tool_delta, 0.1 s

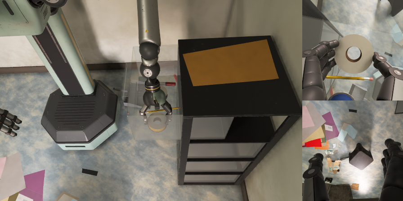R -561 622 354, 0 100 0, 100 0 -2, 126, tips 0 -75 145, 23 74 147, 0 74 147, -23 74 147. L -38 856 494, 7 90 -42, -99 3 -10, 76, tips 0 50 145, 23 -36 146, 0 -44 147, -23 -39 147. Camera 1560, -6 82 57, 100 8 0

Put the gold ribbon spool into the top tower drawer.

R500500500500500500500 L498500503500500500485t500489500i500500500m500510500r500505499
